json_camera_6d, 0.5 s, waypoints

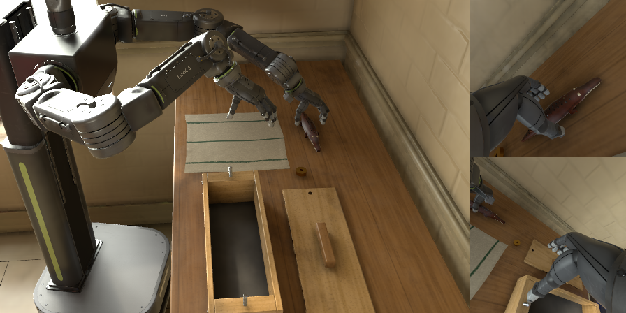R 38 -94 1192, 0 78 62, 99 8 -10, 81, tips 13 -10 103, 18 89 104, 3 89 105, -11 90 102, -24 88 86. L 227 -106 1511, 0 78 62, -99 8 -10, 65, tips 12 0 105, 18 -79 105, 3 -78 105, -10 -79 102, -23 -80 90. Base. Camera 893, 0 -78 -62
{"right": {"position": [0.038, -0.094, 1.192], "rotation": [0.132, -0.616, 0.777, 0.991, 0.081, -0.104], "gripper": 0.081, "thumb": [0.013, -0.010, 0.103], "index": [0.018, 0.089, 0.104], "middle": [0.003, 0.089, 0.105], "ring": [-0.011, 0.090, 0.102], "little": [-0.024, 0.088, 0.086]}, "left": {"position": [0.227, -0.106, 1.511], "rotation": [0.131, 0.619, -0.774, -0.991, 0.080, -0.104], "gripper": 0.065, "thumb": [0.012, 0.000, 0.105], "index": [0.018, -0.079, 0.105], "middle": [0.003, -0.078, 0.105], "ring": [-0.010, -0.079, 0.102], "little": [-0.023, -0.080, 0.090]}, "base": [0.000, 0.000, 0.000]}

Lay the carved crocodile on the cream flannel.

{"right": {"position": [0.038, -0.094, 1.192], "rotation": [0.132, -0.615, 0.777, 0.991, 0.080, -0.105], "gripper": 0.081, "thumb": [0.013, -0.010, 0.103], "index": [0.018, 0.089, 0.104], "middle": [0.003, 0.089, 0.105], "ring": [-0.011, 0.090, 0.102], "little": [-0.024, 0.088, 0.086]}, "left": {"position": [0.228, -0.088, 1.526], "rotation": [0.131, 0.612, -0.780, -0.991, 0.085, -0.099], "gripper": 0.066, "thumb": [0.012, 0.000, 0.105], "index": [0.018, -0.079, 0.105], "middle": [0.003, -0.079, 0.105], "ring": [-0.010, -0.079, 0.102], "little": [-0.023, -0.080, 0.090]}, "base": [0.000, 0.000, 0.000]}
